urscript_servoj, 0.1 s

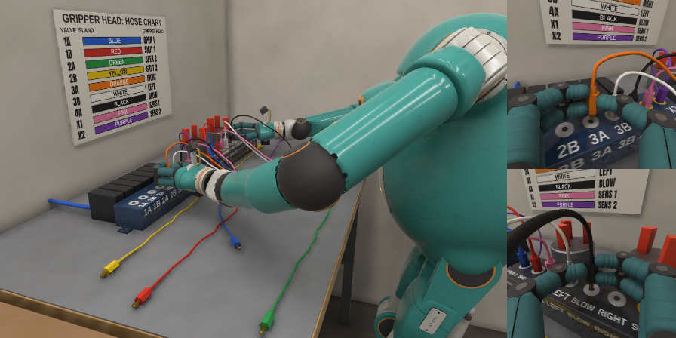R joints 36 50 -45 94 127 16 17, 625 -183 87, 90 43 -4, 43 -90 6, 7, tips 0 -13 129, 12 11 130, -12 11 130. L joints 48 58 -66 95 121 31 38, 624 195 87, 92 -38 -3, -38 -92 -2, 7, tips 0 14 130, 12 -10 131, -12 -10 131. Torso joints 488. Base. Camera 97 968 391, 34 -88 -32, -93 -36 -1
servoj([0.6259, 0.8698, -0.7936, 1.6350, 2.2175, 0.2868, 0.2943]) # right
rq_move(241) # right
set_thumb([0.000, -0.013, 0.129]) # right
set_index([0.012, 0.011, 0.130]) # right
set_middle([-0.012, 0.011, 0.130]) # right
servoj([0.8292, 1.0072, -1.1529, 1.6553, 2.1182, 0.5443, 0.6601]) # left
rq_move(241) # left
set_thumb([0.000, 0.014, 0.130]) # left
set_index([0.012, -0.010, 0.131]) # left
set_middle([-0.012, -0.010, 0.131]) # left
set_torso([0.488])
set_base([0.000, 0.000, 0.0000])

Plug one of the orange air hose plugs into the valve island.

servoj([0.6128, 0.8472, -0.7728, 1.6120, 2.1826, 0.2652, 0.3068]) # right
rq_move(255) # right
set_thumb([0.000, 0.002, 0.119]) # right
set_index([0.012, -0.001, 0.123]) # right
set_middle([-0.012, -0.002, 0.122]) # right
servoj([0.8181, 0.9936, -1.1473, 1.6342, 2.0865, 0.5391, 0.6815]) # left
rq_move(255) # left
set_thumb([0.000, -0.003, 0.118]) # left
set_index([0.012, 0.003, 0.123]) # left
set_middle([-0.012, 0.004, 0.122]) # left
